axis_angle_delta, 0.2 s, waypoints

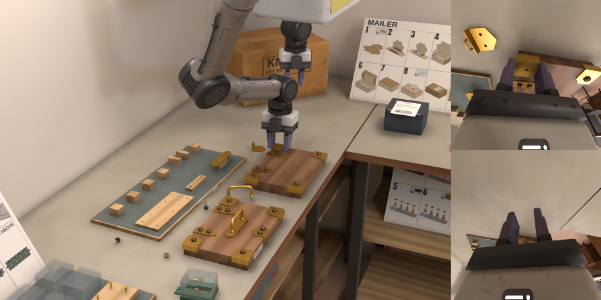R 197 -400 948, 0 0 -100, -86 -50 0, 30. L 136 -148 843, 0 -1 -100, -100 -5 0, 37. Base. Camera -539 1464 1648, 42 -80 -43, -89 -46 -1

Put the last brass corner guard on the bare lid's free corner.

right position: 0.0 0.0 0.0; rotation: 0.17 -0.47 0.87 0.1
left position: -0.1 0.1 -0.1; gripper: 5.1
base: 0.0 0.0 0.0
